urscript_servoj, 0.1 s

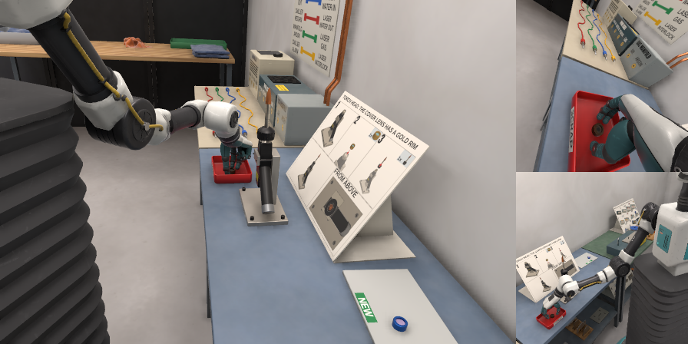R joints 29 -2 55 -1 -45 -1, 603 -208 21, 2 0 -100, 100 3 2, 40, tips 15 17 124, 24 72 125, 6 72 125, -10 41 64, -21 39 57. Torso joints 424. Base. Camera -329 -638 507, 84 31 -43, 37 -93 6
servoj([0.4977, -0.0339, 0.9634, -0.0212, -0.7858, -0.0145])
rq_move(149)
set_thumb([0.015, 0.017, 0.124])
set_index([0.024, 0.072, 0.125])
set_middle([0.006, 0.072, 0.125])
set_ring([-0.010, 0.041, 0.064])
set_little([-0.021, 0.039, 0.057])
set_torso([0.424])
set_base([0.000, 0.000, 0.0000])

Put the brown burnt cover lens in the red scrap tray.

servoj([0.4848, -0.0375, 1.0527, -0.0249, -0.8596, -0.0148])
rq_move(156)
set_thumb([0.015, 0.020, 0.124])
set_ring([-0.010, 0.040, 0.065])
set_little([-0.022, 0.039, 0.059])
set_base([0.000, 0.000, -0.0004])
